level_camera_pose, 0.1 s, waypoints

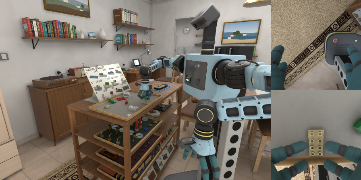R 69 387 1078, 0 100 0, 58 0 82, 27, tips 19 -22 110, 19 21 109, -19 21 109, -19 -21 109. L 220 422 445, 0 100 0, -20 0 98, 112, tips 19 66 131, 19 -66 131, -19 -66 131, -19 66 131. Base. Camera 421, 0 27 96, 100 2 0
R517597520500600500558500582027t500500500i500500500m500500500r500500500 L555605361500600500480500598112t500500500i500500500m500500500r500500500 B500500500

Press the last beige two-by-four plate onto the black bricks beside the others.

R517597519500600500558500581027
